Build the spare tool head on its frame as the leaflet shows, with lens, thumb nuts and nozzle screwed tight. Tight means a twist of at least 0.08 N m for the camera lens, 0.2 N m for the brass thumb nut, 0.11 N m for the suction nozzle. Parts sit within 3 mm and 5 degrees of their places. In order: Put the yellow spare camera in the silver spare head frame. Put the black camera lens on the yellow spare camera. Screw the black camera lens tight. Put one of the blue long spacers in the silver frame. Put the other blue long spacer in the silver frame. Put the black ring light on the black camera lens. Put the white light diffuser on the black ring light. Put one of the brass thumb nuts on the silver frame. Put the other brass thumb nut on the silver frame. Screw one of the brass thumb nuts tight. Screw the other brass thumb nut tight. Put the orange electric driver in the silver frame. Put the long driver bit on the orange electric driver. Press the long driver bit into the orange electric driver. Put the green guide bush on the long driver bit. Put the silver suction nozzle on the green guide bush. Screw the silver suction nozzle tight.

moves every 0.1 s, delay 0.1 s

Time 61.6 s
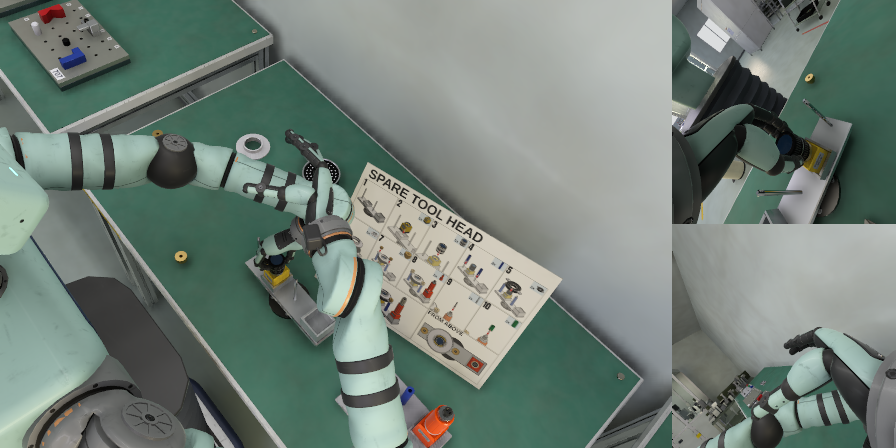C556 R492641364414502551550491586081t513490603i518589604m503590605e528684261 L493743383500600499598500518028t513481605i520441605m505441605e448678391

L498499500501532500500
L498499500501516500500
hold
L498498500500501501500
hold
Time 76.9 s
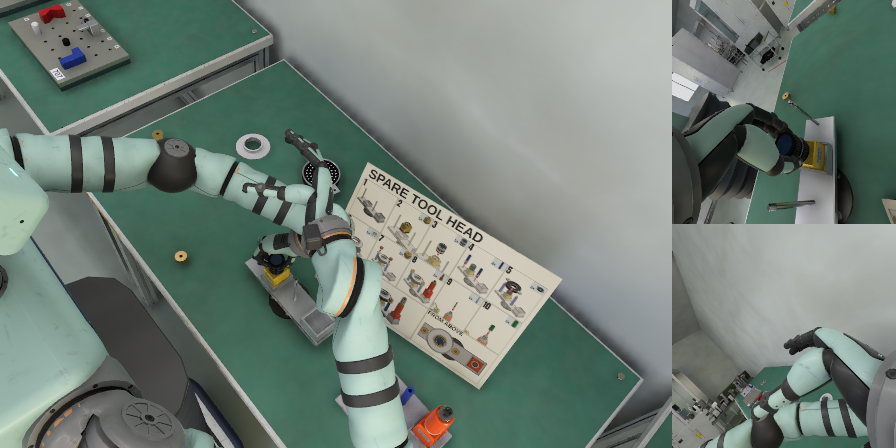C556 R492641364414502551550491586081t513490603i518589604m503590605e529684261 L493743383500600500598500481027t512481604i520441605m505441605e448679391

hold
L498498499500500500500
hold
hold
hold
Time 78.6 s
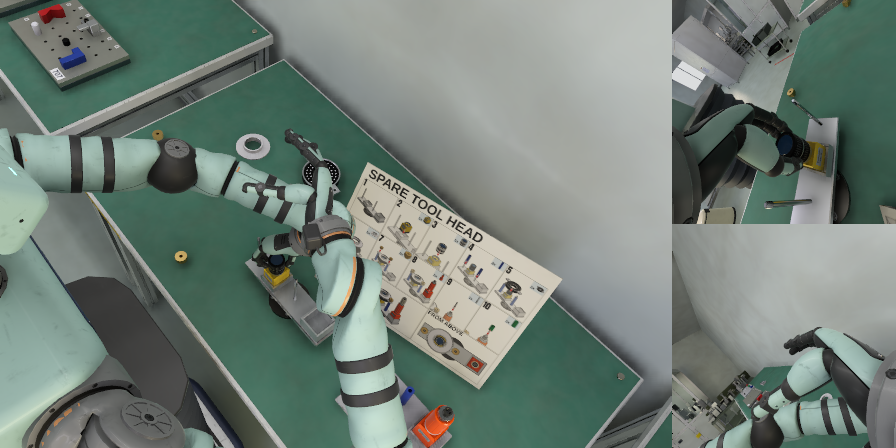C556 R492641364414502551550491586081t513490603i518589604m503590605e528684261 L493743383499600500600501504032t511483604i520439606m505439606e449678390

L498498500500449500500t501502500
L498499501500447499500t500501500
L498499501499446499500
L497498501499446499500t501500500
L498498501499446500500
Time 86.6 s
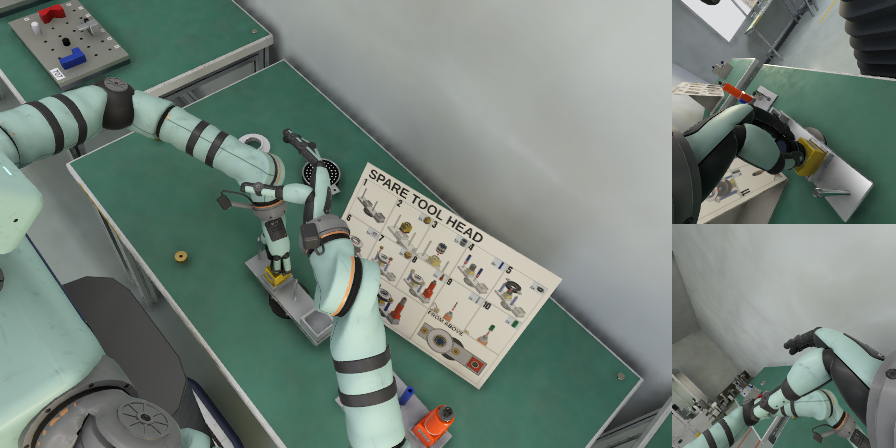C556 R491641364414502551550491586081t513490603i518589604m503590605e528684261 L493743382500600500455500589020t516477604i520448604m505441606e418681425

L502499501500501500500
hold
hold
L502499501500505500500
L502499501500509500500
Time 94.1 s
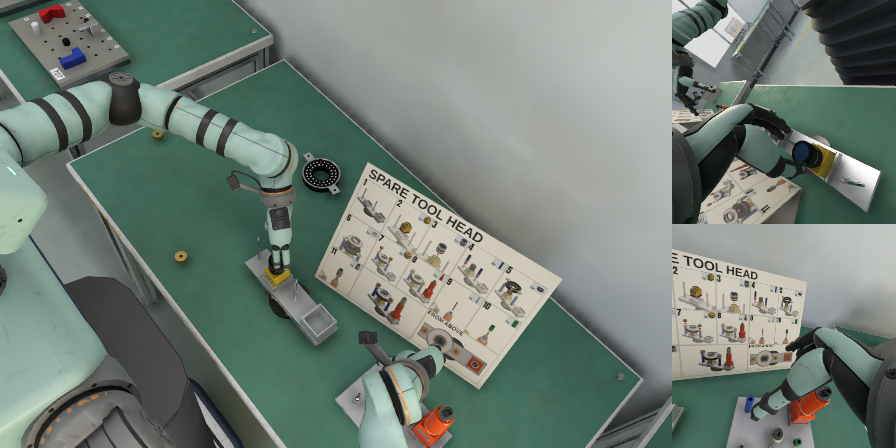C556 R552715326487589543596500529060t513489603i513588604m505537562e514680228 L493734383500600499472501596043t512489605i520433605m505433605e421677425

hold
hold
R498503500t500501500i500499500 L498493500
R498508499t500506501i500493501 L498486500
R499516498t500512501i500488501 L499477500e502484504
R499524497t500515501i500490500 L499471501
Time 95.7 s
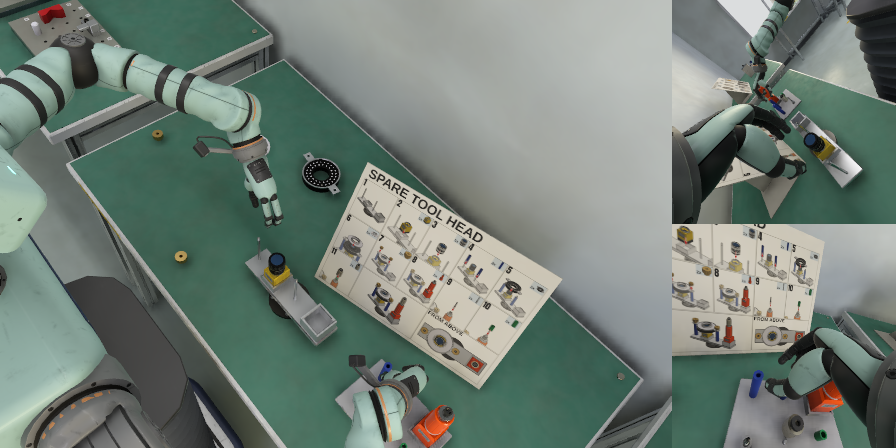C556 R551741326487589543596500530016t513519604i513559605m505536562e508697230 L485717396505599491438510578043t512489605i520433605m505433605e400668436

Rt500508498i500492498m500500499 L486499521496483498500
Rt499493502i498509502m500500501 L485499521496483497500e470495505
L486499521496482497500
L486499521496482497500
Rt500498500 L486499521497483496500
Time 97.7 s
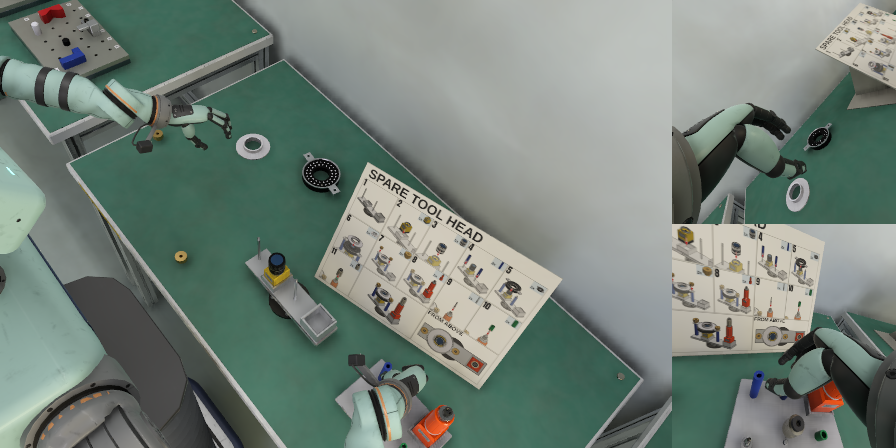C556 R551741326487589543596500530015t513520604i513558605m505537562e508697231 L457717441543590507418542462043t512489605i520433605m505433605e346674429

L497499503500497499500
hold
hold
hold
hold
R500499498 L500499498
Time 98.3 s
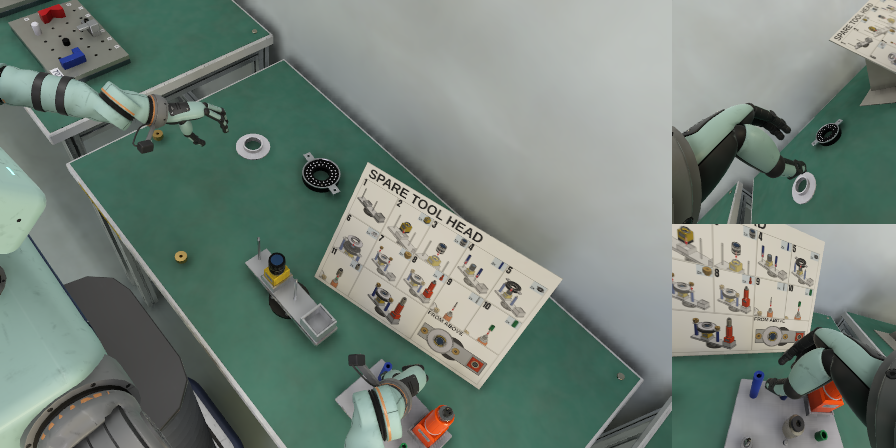C556 R551741326487589543596500530015t513520604i513558605m505537562e508697231 L456717443544589510421543457043t512489605i520433605m505433605e345677428

hold
hold
hold
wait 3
R498503502
R497509505
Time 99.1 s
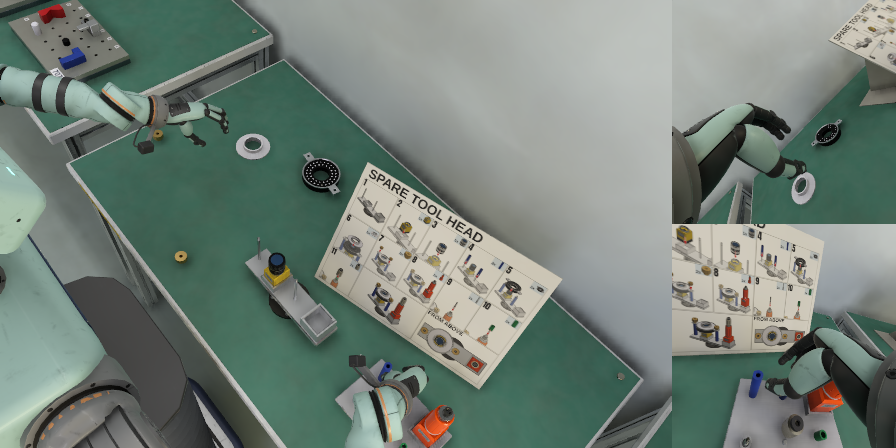C556 R551741326487589543596500530015t513520604i513558605m505537562e508697231 L456717443544589510421543457043t512489605i520433605m505433605e345677428

R497514506
R497516507
R497514507
R497512505
R498509504500501500500
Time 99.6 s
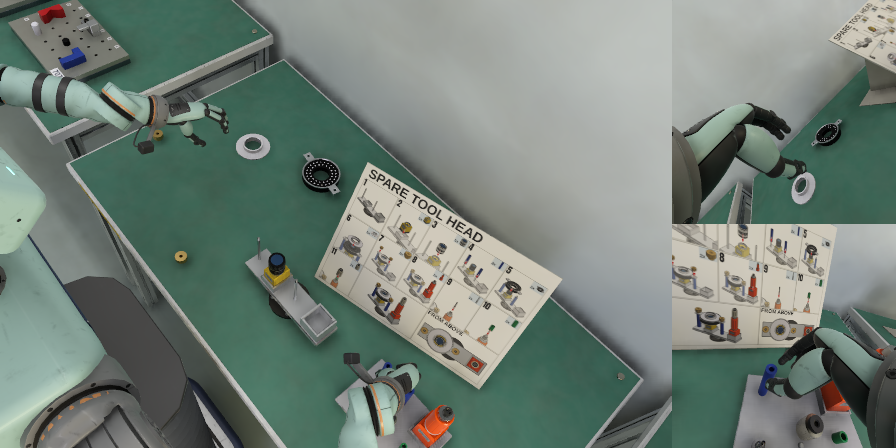C556 R550749330487589543596500530015t513520604i513558605m505537562e506703235 L456717443543589510421543457043t512489605i520433605m505433605e345677428

R499507504
hold
R499500500
hold
hold
hold
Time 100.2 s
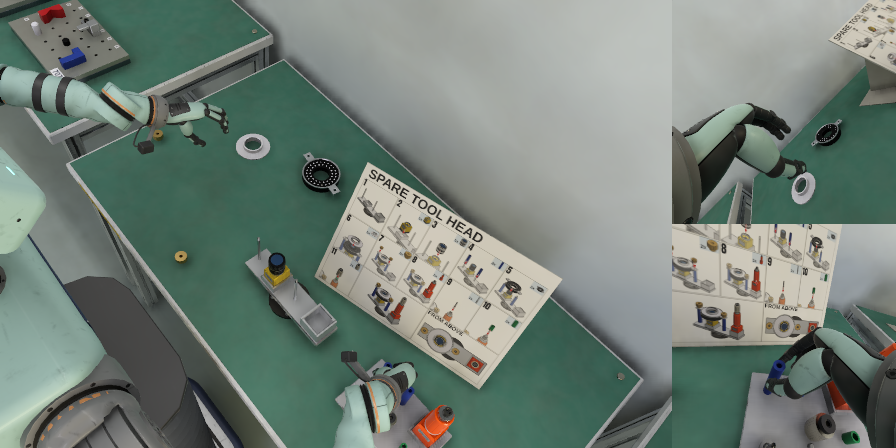C556 R549752331487589543596500529015t513520604i513558605m505537562e505706237 L456717443543589510421543457043t512489605i520433605m505433605e345677428

Rt500505500i500495500
hold
R499499499t500505500i500494500
Rt500504500i500494500
Rt500504500i501494500
Rt500504500
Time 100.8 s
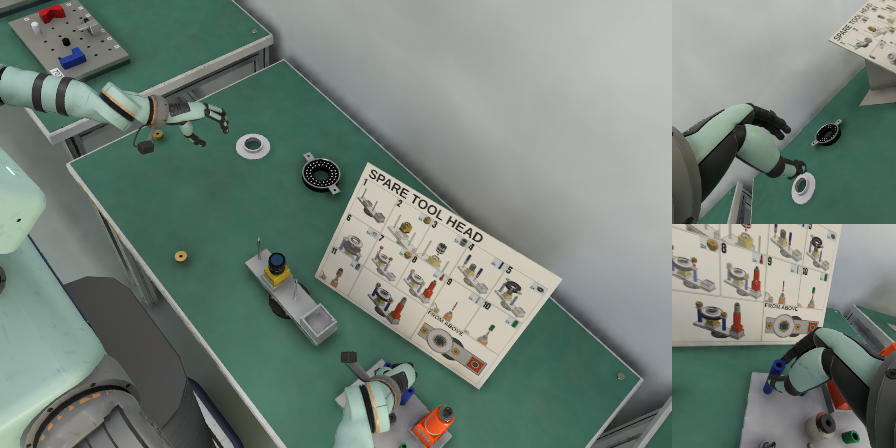C556 R549752331487589543596500529006t513526604i513552606m505537562e505706237 L456717443543589510421543457043t512489605i520433605m505433605e345677428

Rt500503499i501496498
Rt501507498i501492497m500500498
Rt501510496i502489495m500500497
Rt501511496i501490496
R500496499t501512496i502489496m500500497
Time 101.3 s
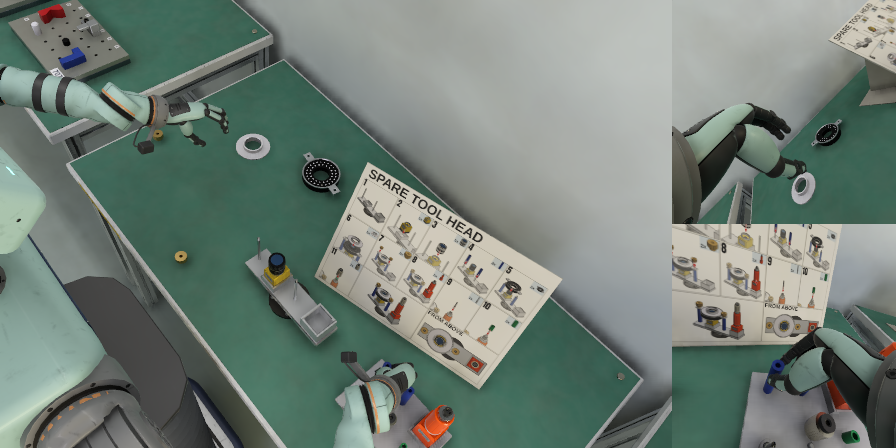C556 R549752331487589543596500529005t513526604i514550605m505537560e505706237 L456717443543589510421543457043t512489605i520433605m505433605e345677428

R500493499m500500497
R499488500
R499484500m500500497
R497480502500499500500
R493477506m500500498
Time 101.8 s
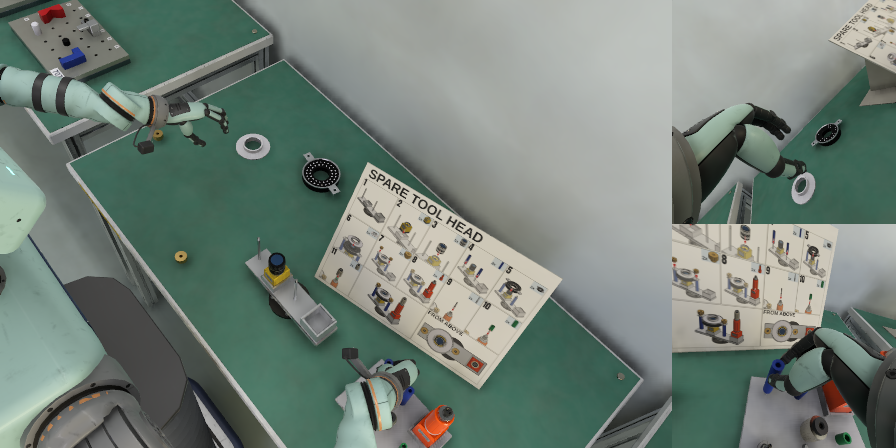C556 R549747332487589543596500529004t513527604i514550605m505537557e506704236 L456717443543589510421543457043t512489605i520433605m505433605e345677428

R488476511500498500500m500500498
R482475517500496500500
R475474524500495500500
R470474529500494500500t502512497m500501498
R468474532500494500500
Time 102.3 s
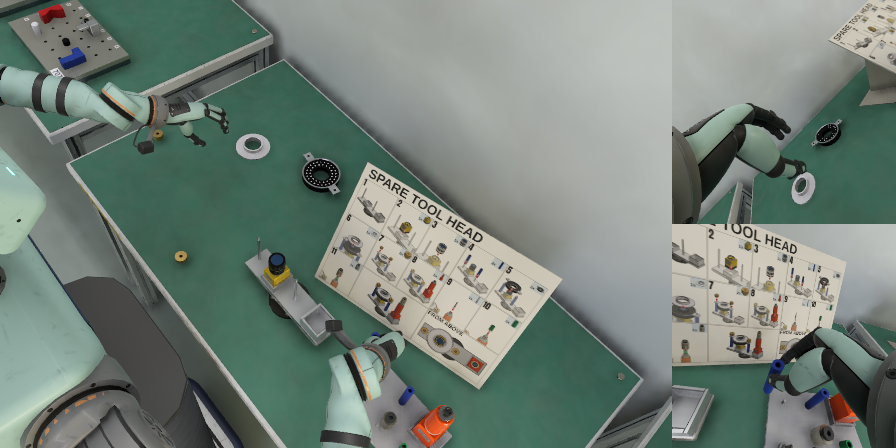C556 R539734341485589542594500535004t513527604i514550605m505537554e510703240 L456717443543589510421543457043t512489605i520433605m505433605e345677428

R466475533501494501500e512503530
R465477534501493501500
R465479534500493500500
R465481535500493500500
R463484535500493500500
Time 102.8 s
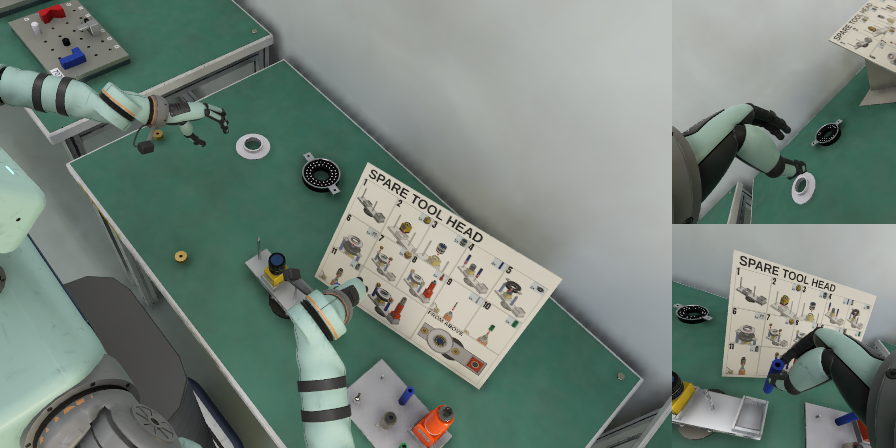C556 R520722359480589540589500546005t513527604i514550605m505538553e515706257 L456717443543589510421543457043t512489605i520433605m505433605e345677428

R463487536500493500500
R463489536500493501500
R462491536501493501500
R463493536501492500500
R465495534500493500500
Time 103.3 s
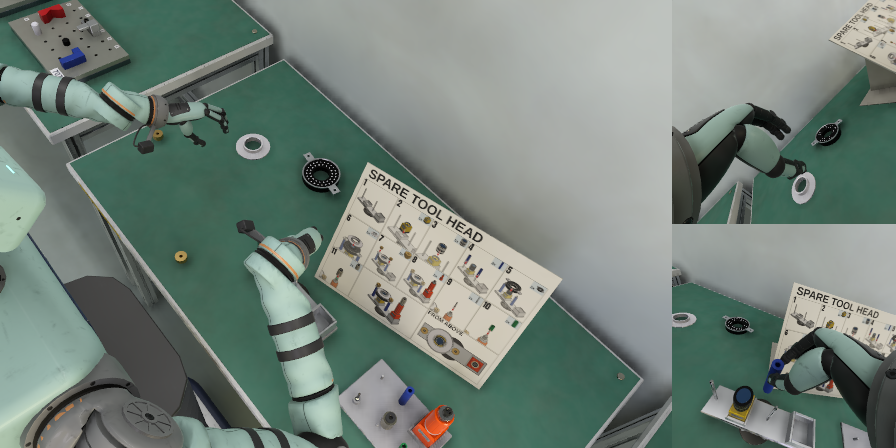C556 R499717379474589537582500557005t513527604i514550605m505538553e514709282 L456717443543589510421543457043t512489605i520433605m505433605e345677428

R469497530500494500500
R474500524501495500500
R480504518501496500500
R487507511
R494507504501499501500
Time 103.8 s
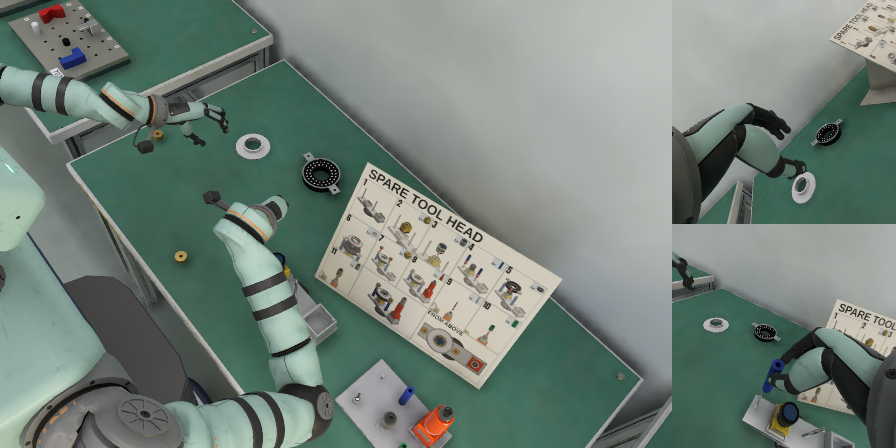C556 R484718394471590534576500565005t513527604i514550605m505538553e508709300 L456717443544589510421543457043t512489605i520433605m505433605e345677428

R499505499
hold
hold
hold
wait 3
Rt502512496
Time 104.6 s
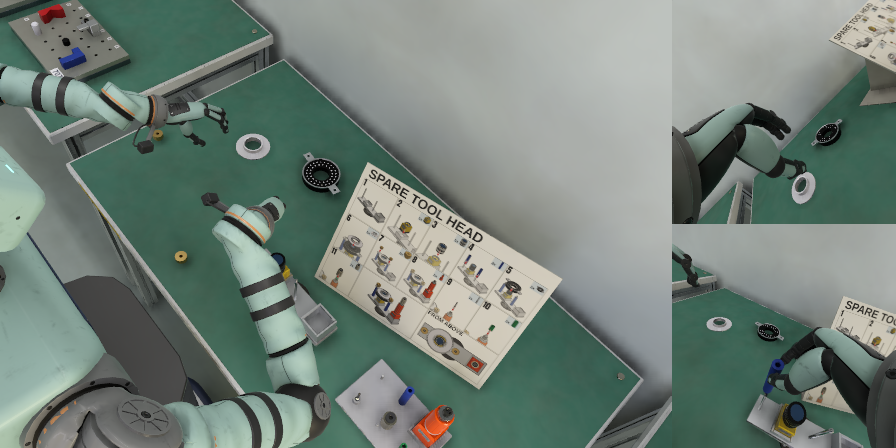C556 R484720394470589534576500565005t513527604i514550605m505538553e507710300 L456717443544589510421543457043t512489605i520433605m505433605e345677428

hold
hold
hold
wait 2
R500500498
R500502498
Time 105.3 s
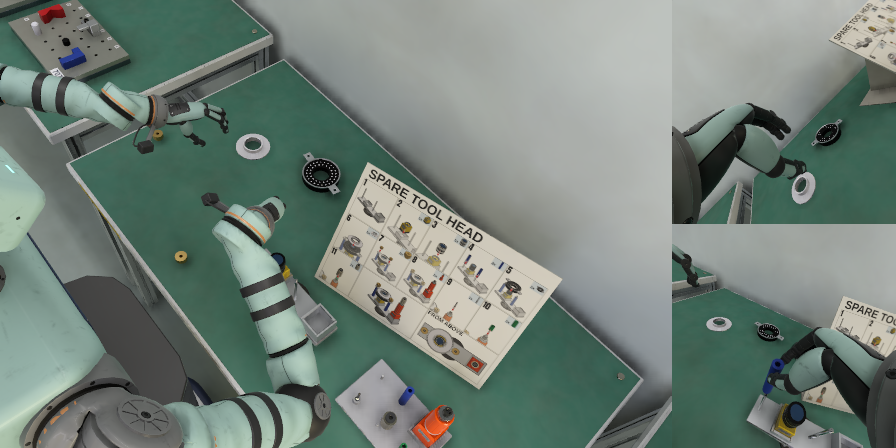C556 R484720394470589534576500565004t514527604i514550605m505538553e507710300 L456717443544589510421543457043t512489605i520433605m505433605e345677428

R500504497
R500504497e502499497
R500504498
R500504498
R500504498
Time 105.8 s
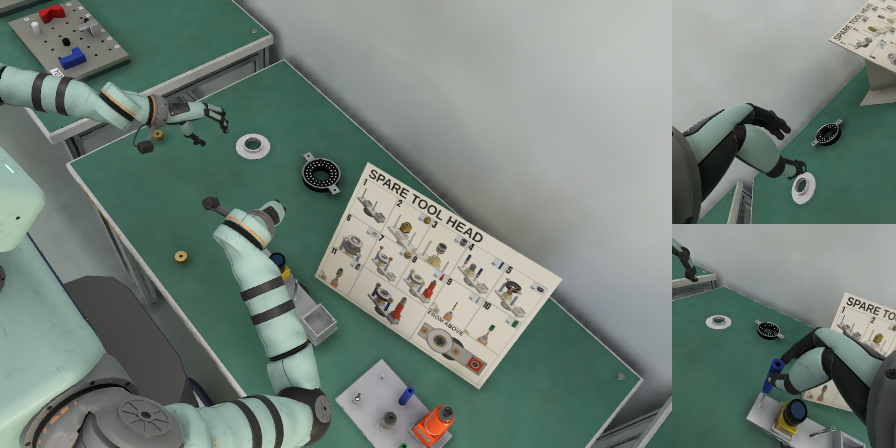C556 R484723394470589534576500565004t514527604i514550605m505538553e507710299 L456717443544589510421543457043t512489605i520433605m505433605e345677428

R500504498
R500504499
R500503499
R500501499
hold
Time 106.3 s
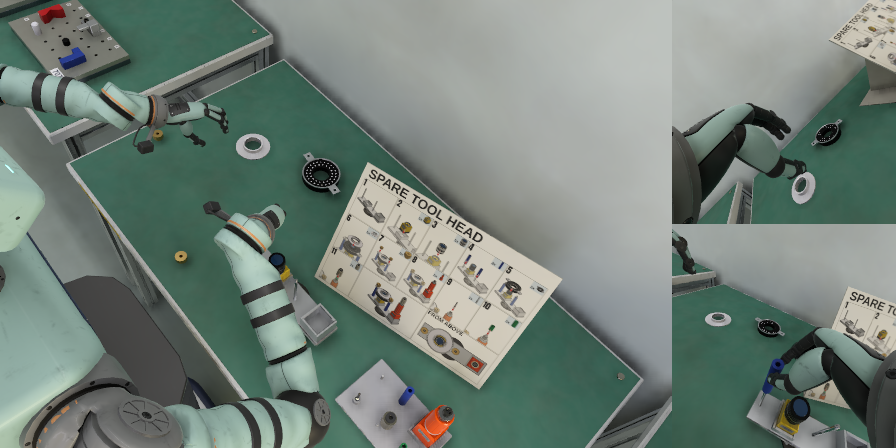C556 R484726394470589534576500565004t514527604i514550605m505538553e506711297 L456717443544589510421543457043t512489605i520433605m505433605e345677428

hold
R500504498
R500510498
R500520499
R500529499
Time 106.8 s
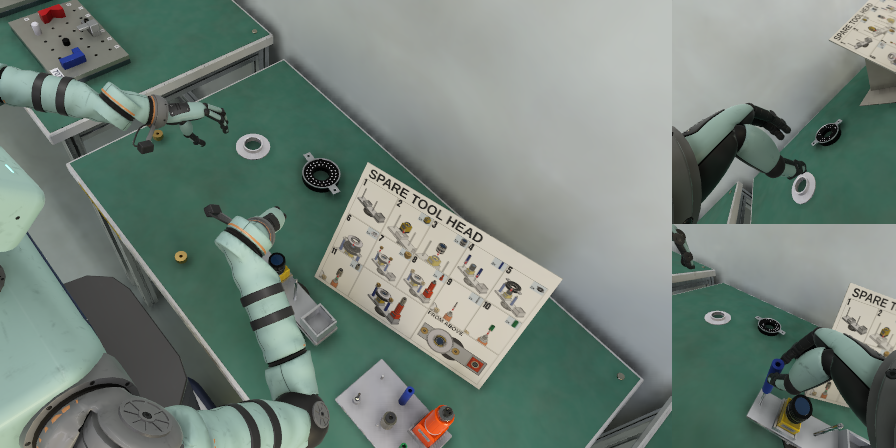C556 R484728394470589534576500565004t514527604i514550605m505538553e506712296 L456717443544589510421543457043t512489605i520433605m505433605e345677428

R500532498
R500531498e496505493
R500523499
R500514498
R500506498
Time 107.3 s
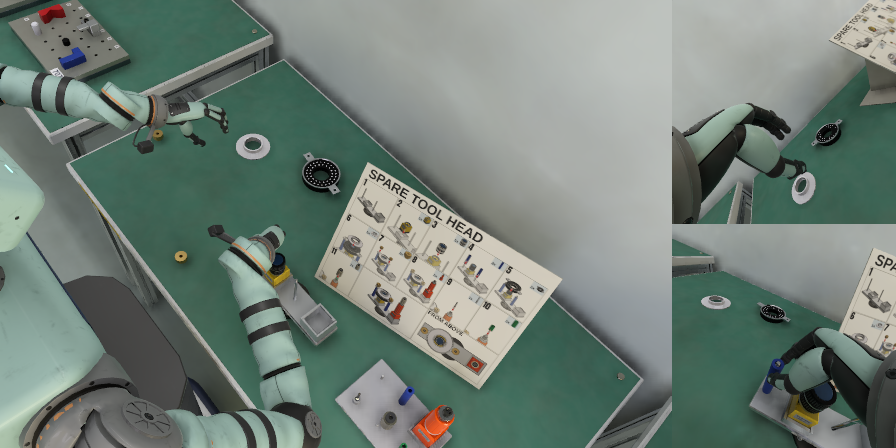C556 R484744394470589534576500565005t514527604i514550605m505538553e503715293 L456717443544589510421543457043t512489605i520433605m505433605e345677428

hold
hold
Rt501509497i501492498
R500498499t500503499i500497499
R500497499t500499500i500501500
Rt500499500
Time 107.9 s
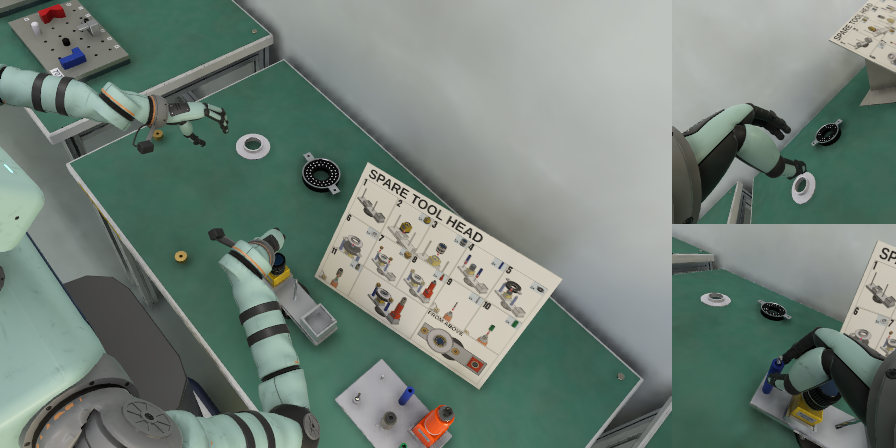C556 R484746394470589534576500565005t514527604i514551605m505538553e503716292 L456717443544589510421543457043t512489605i520433605m505433605e345677428

R501495498t500498500i500502500
R502492496t500498500i500502500
R504487494t500495500i500505500m500500501
R505482492i500505500m500499505
R506480491t499496500i499504500m500498506
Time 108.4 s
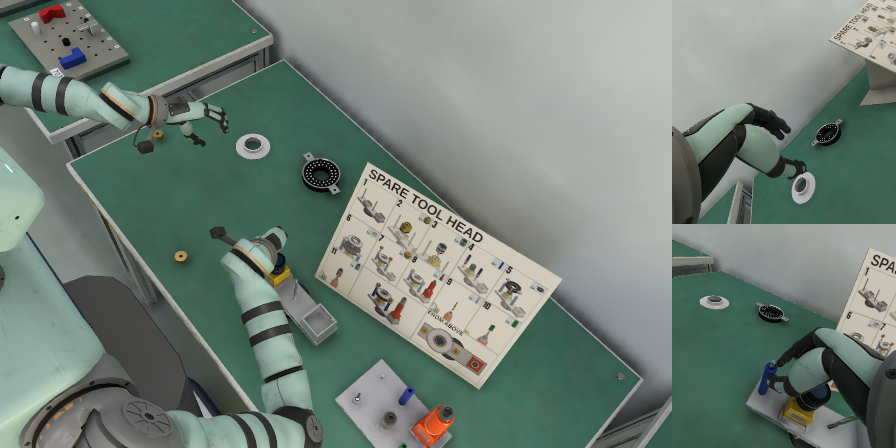C556 R485742392470589534576500565011t514523604i514555605m505538553e504715292 L456717443544589510421543457043t512489605i520433605m505433605e345677428

R505481492m500499506
R504486494i499501500m500500505
R502491496
R501495497
Rm500500502
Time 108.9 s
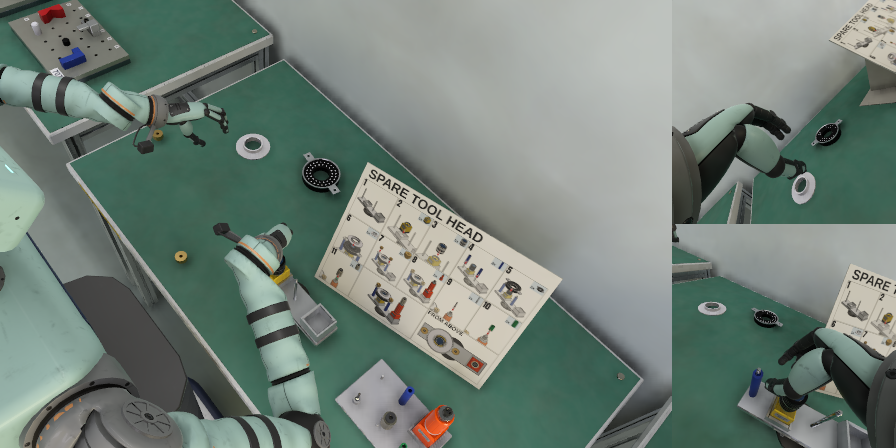C556 R488735390470589534576500565015t513520604i513558605m505537561e507713290 L456717443544589510421543457043t512489605i520433605m505433605e345677428

hold
hold
R502494496500500499500e505496500
R505489493500500498500
R510488486499499496500
R516488479499498492500
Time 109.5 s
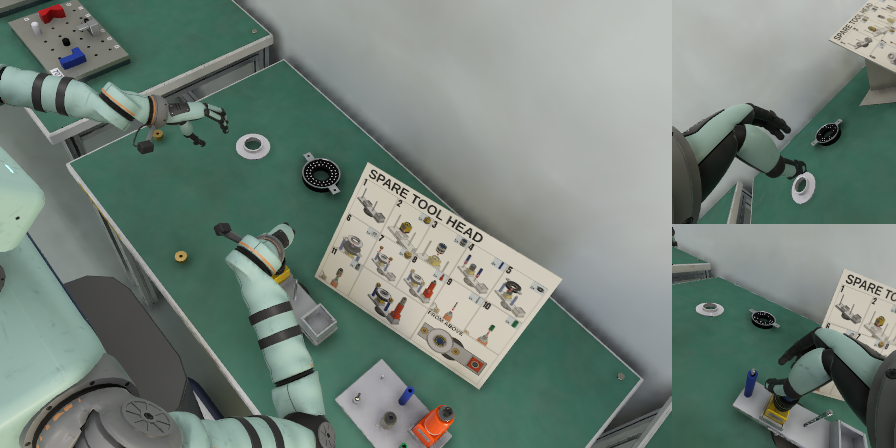C556 R489732388472590534575499566015t513520604i513558605m505536563e509712289 L456717443544589510421543457043t512489605i520433605m505433605e345677428

R522492473499497488500
R526496469499496485500
R527500467499495483500e514487465
R526502467499495482500e513485463
R526503467500494482500e510484461
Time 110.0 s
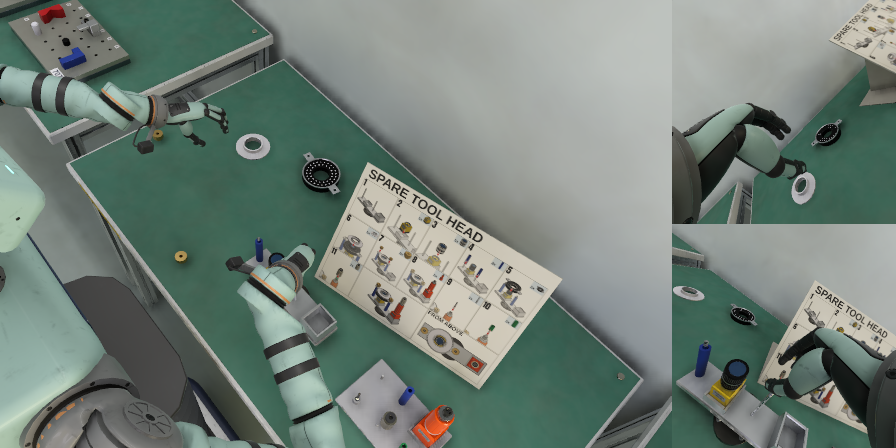C556 R504730373494595532568480571015t513520604i513558605m505536563e516707275 L456717443544589510421543457043t512489605i520433605m505433605e345677428

R527504467500493483500e508481459
R529504465498492484500e508475459
R530503464496491485500e507469461
R530503464493491487500e507465464
R531502464491490488500e507461469
